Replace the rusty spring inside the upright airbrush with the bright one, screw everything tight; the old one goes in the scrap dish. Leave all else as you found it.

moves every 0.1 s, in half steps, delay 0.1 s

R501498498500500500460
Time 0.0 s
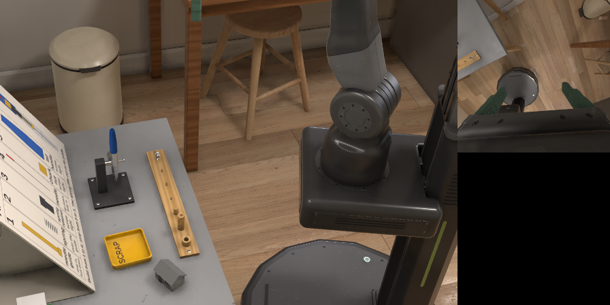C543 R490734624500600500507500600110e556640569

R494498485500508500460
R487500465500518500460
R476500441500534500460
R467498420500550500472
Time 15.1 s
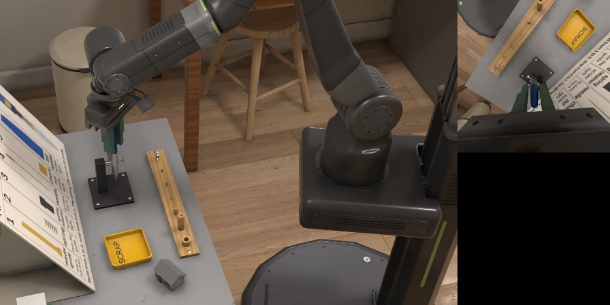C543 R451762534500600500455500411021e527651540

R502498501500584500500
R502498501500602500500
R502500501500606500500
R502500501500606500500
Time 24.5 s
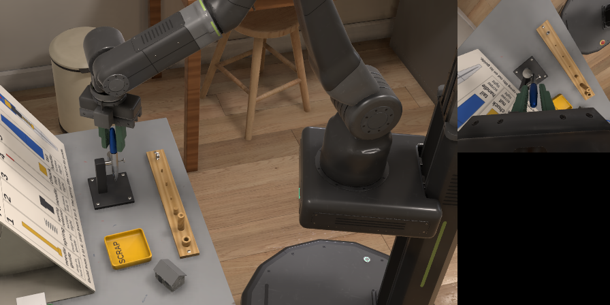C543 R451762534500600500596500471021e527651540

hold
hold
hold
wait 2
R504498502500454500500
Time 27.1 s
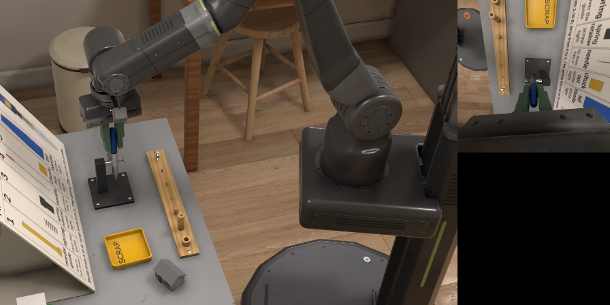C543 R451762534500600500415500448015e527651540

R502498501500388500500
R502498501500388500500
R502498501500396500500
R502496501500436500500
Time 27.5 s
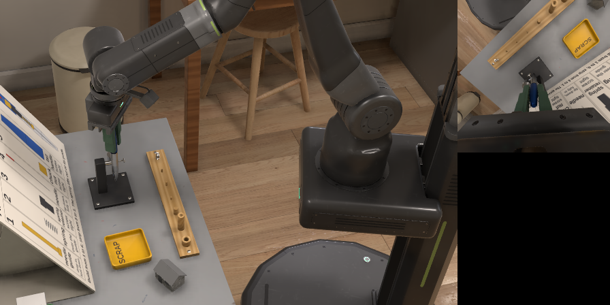C543 R451762534500600500481500402015e527651540

R502494501500476500500
hold
hold
hold
R502482501
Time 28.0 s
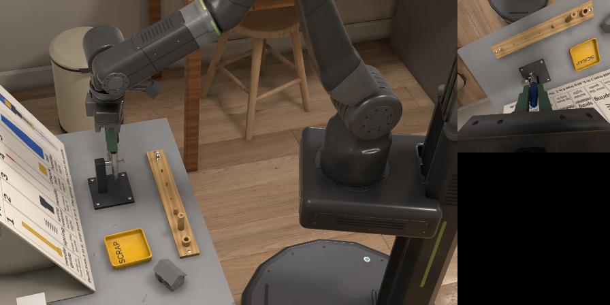C543 R451761534500600500500500400015e527651540

R502466501
R504456500
R503454499
R502456501
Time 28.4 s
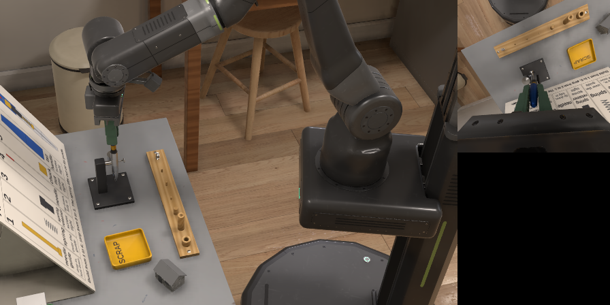C543 R451756534500600500500500400015e530649541

R502460501500502500500
R512472495500516500500
R527488488500536500500
R540506481500560500500
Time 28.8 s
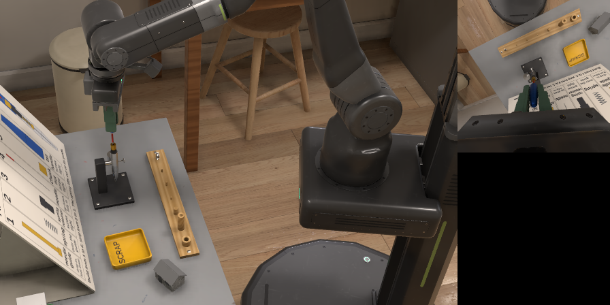C543 R451748533500600500495500400015e534647542

R550518475500578500500
R553526474500588500500
R549528477500592500500
R546530480500594500500
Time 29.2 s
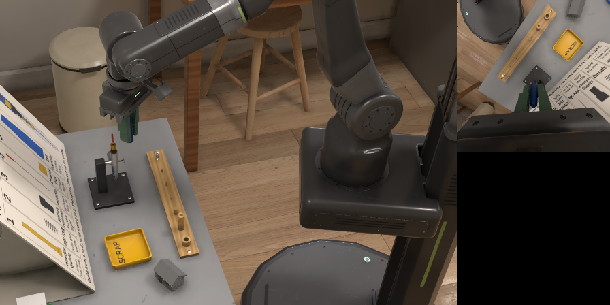C543 R461751528500600500445500417015e540645541

R544530479500594500500
R541530479500594500500
R539532483500594500500
R538536485498594499500
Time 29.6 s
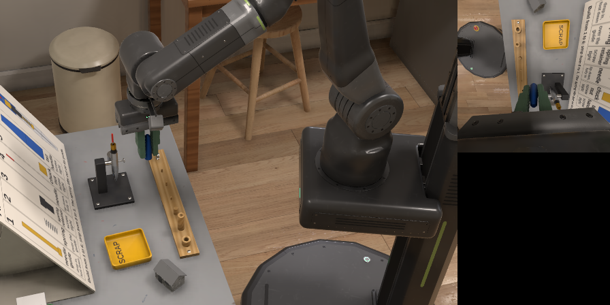C543 R470758524500600500404500472015e543644539

R536538484498594499500
R535540483500594500500
R532544483500594500500
R530550487500594500500
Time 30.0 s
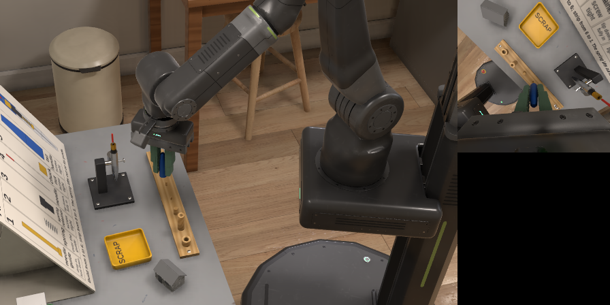C543 R478766520500600500408500540015e543644537

R526554489500592500500
R520554493500582500500
R512550495500568500500
R505540498499544502500
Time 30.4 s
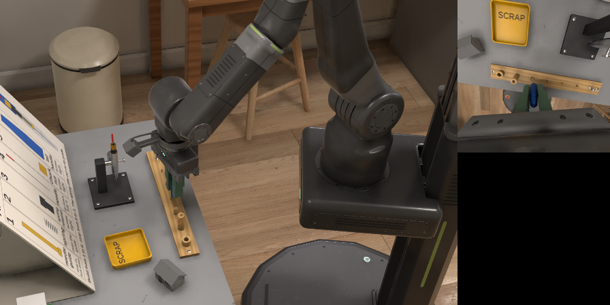C543 R483778518500600500452500588015e539647532

R504526502499520502500
R504512502
hold
hold
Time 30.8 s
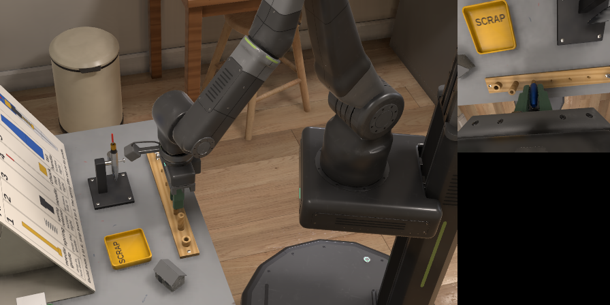C543 R484784517500600500472500596015e535649529

hold
hold
R499498502
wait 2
R500500500
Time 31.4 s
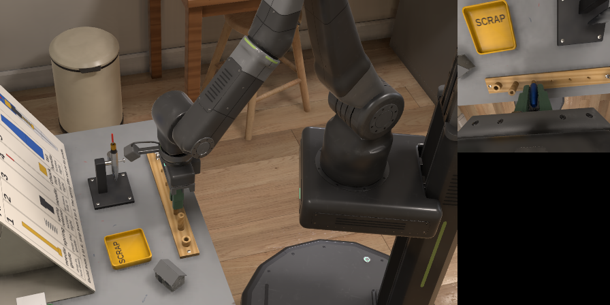C543 R483784517500600500471500596015e535649529

hold
hold
R502508501
R504520502
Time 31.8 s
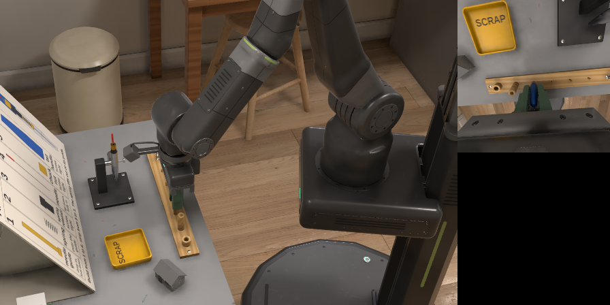C543 R483785517500600500471500596015e535650529

R502522501
R502514501
R501510503
R501506503
